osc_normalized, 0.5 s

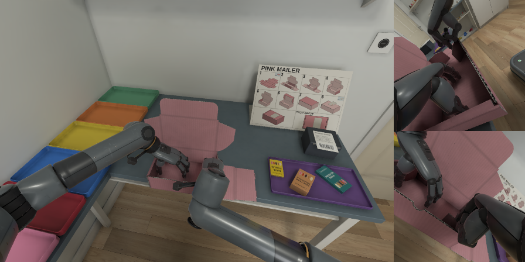R 516 30 843, 18 -1 -98, 98 -1 18, 0, tips 24 44 81, 24 48 124, 6 44 75, -13 40 67. L 555 175 798, 2 -1 -100, -10 100 -1, 79, tips 17 1 124, 28 -95 125, 6 -96 124, -17 -95 121. Base. Head 9 41. Camera 129 13 1402, 75 11 -66, 15 -99 0

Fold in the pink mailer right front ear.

[0.122, -0.277, 0.004, -0.001, -0.187, 0.000, 1.00, 0.000, 0.000, 0.000, 0.000, 0.000, 0.000, 0.000, 0.000, 0.000, 0.000, 0.000, 0.000, 0.000, 0.000, 0.000, 0.000, 0.000, 0.000, -0.75, -0.005, 0.008, -0.006, 0.000, 0.000, 0.000, 0.000, 0.000, 0.000, 0.000, 0.000, 0.000, 0.000, 0.000, 0.000, 0.000, 0.000]
